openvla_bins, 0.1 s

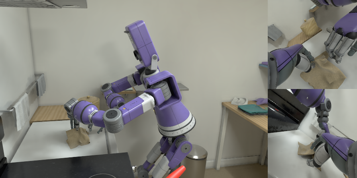R -245 260 1380, -47 87 13, -83 -40 -38, 40, tips 15 20 124, 21 74 126, 4 74 125, -13 75 122. L -356 250 1376, -1 96 28, 24 28 -93, 0, tips 17 -47 121, 21 -58 125, 4 -56 124, -13 -53 122. Base. Camera 724, 2 -96 -29

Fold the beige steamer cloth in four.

128 131 125 128 129 131 105 128 128 128 128 128 128 128 128 128 128 128 128 128 128 128 128 128 128 0 128 128 128 128 128 128 128 128 128 128 128 128 128 128 128
